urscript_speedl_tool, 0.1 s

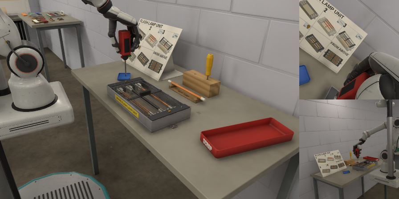R -116 296 1079, 3 100 1, 83 -3 55, 36, tips 22 40 176, 30 96 178, 6 97 178, -18 91 173, -39 93 155. Base. Camera 506, 0 46 89, 100 0 0

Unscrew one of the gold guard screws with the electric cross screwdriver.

speedl(in_tool([0.004, -0.001, 0.059, -0.02, -0.02, 0.00]), a=5)
rq_move(215)
set_thumb([0.000, 0.000, 0.000])
set_index([0.000, 0.000, 0.000])
set_middle([0.000, 0.000, 0.000])
set_ring([0.000, 0.000, 0.000])
set_little([0.000, 0.000, 0.000])
set_base([0.000, 0.000, 0.00])
